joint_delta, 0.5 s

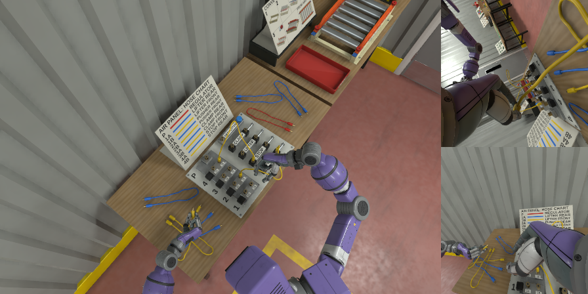R joints 107 63 -45 94 114 -77 29, 502 -200 1192, -24 64 -73, 94 35 0, 14, tips 15 26 124, 15 67 125, 6 44 74, -10 40 66. L joints 57 57 -36 117 105 -28 -125, 536 104 1001, 89 -39 -23, 40 92 1, 2, tips 15 -35 124, 17 -59 126, 7 -46 62, -10 -43 55. Torso joints 409. Base. Camera 184 113 2370, 39 -18 -90, -46 -89 -2

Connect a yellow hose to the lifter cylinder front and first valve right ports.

R500500500500500500500499t500500500i500500500m500500501r500500499 L403502594595075652823498t504483494i502516494m500501501r500501500 B500500500
